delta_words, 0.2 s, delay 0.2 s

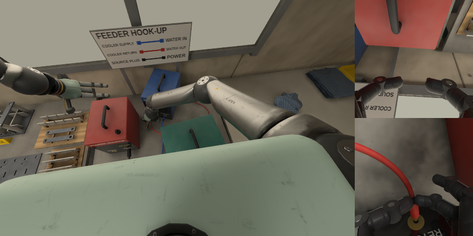R -191 794 380, -21 95 23, -95 -26 20, 0, tips 0 -10 127, 23 37 148, 0 8 132, -23 39 149. L -437 458 356, -7 87 49, -99 0 -15, 30, tips 0 25 129, 23 -103 129, 0 -23 130, -23 -102 129. Base. Camera 846, 0 90 44, 100 0 0

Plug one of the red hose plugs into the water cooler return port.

R left 2 up 1 near 3 tipaway 3 cw 1 tipright 1 close 1t500507496i500496498m500486490r500494498 L up 1 near 1 close 1t500500500i500500500m500500500r500500500 B500500500
